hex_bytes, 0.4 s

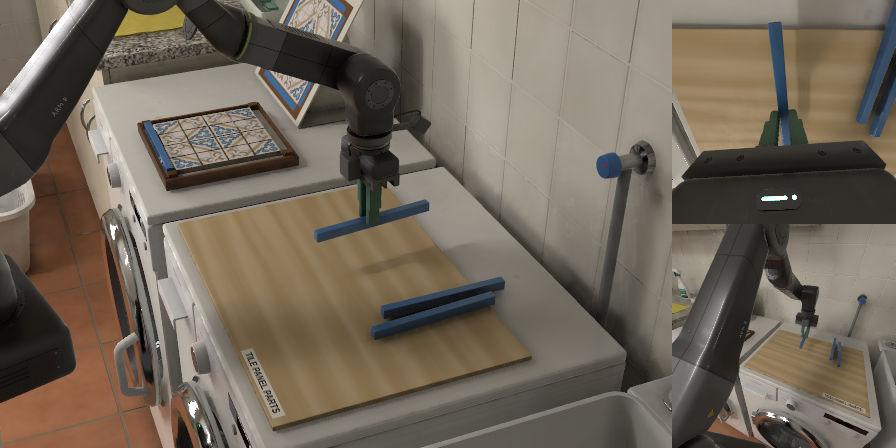R 44 839 1354, 0 100 0, 45 0 -90, 14. Base. Camera 928, -1 54 84, 100 1 0

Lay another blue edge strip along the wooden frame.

6AC3727E67FC806845FFF800800800
